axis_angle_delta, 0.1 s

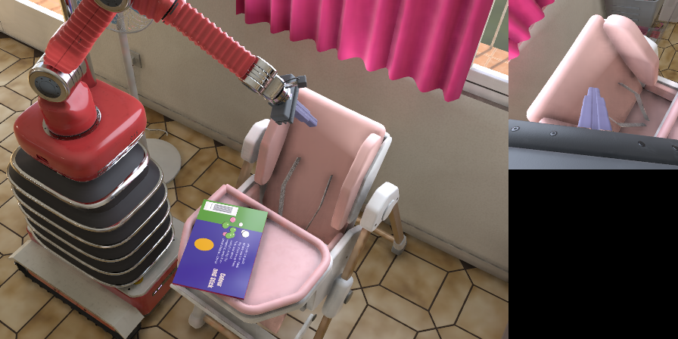R 673 326 915, 37 49 -79, 35 -86 -37, 0. Camera 1203 -801 2092, -36 56 -75, 84 55 1

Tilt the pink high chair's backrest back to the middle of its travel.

position: 0.5 0.4 -0.1; rotation: -0.33 -0.49 0.81 1.9; gripper: 0.0
